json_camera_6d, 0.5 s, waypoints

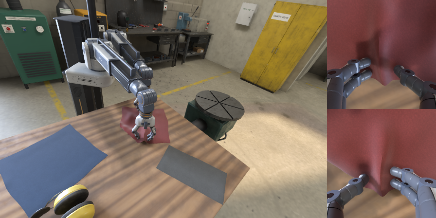R -100 145 776, -13 80 59, 99 4 17, 35, tips 0 -30 145, 12 23 147, -12 23 147. L -128 0 963, -13 80 59, -98 -3 -18, 38, tips 0 30 145, 12 -26 147, -12 -25 146. Camera 609, 14 -79 -60
{"right": {"position": [-0.100, 0.145, 0.776], "rotation": [-0.111, -0.605, 0.789, 0.986, 0.035, 0.165], "gripper": 0.035, "thumb": [0.000, -0.030, 0.145], "index": [0.012, 0.023, 0.147], "middle": [-0.012, 0.023, 0.147]}, "left": {"position": [-0.128, 0.000, 0.963], "rotation": [0.123, 0.606, -0.786, -0.984, -0.027, -0.175], "gripper": 0.038, "thumb": [0.000, 0.030, 0.145], "index": [0.012, -0.026, 0.147], "middle": [-0.012, -0.025, 0.146]}}

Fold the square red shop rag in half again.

{"right": {"position": [-0.099, 0.149, 0.779], "rotation": [-0.111, -0.607, 0.787, 0.987, 0.026, 0.159], "gripper": 0.019, "thumb": [0.000, -0.022, 0.146], "index": [0.012, 0.014, 0.147], "middle": [-0.012, 0.012, 0.147]}, "left": {"position": [-0.129, 0.004, 0.966], "rotation": [0.123, 0.609, -0.784, -0.985, -0.024, -0.173], "gripper": 0.024, "thumb": [0.000, 0.024, 0.145], "index": [0.012, -0.017, 0.146], "middle": [-0.012, -0.017, 0.146]}}
